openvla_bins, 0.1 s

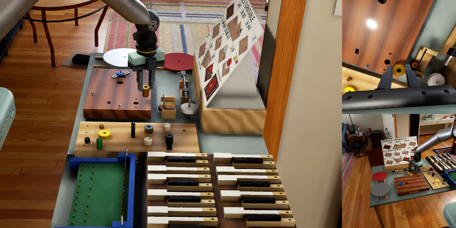R -83 -93 1722, -4 86 51, 88 -21 43, 29. Base. Camera 1673, 5 -86 -51

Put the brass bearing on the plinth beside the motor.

116 119 140 128 128 128 0 128 128 128
